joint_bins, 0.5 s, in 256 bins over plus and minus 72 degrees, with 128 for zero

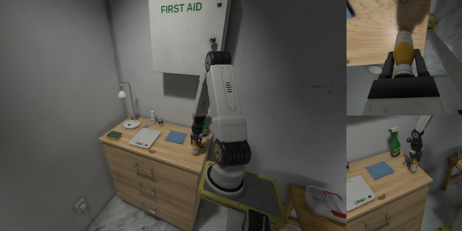R joints 59 33 126 0 21 30, 287 -300 913, 0 0 -100, -100 -1 0, 41. Camera 146 396 1475, 35 -82 -46, -92 -39 0

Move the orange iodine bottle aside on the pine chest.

133 127 141 128 116 123 129
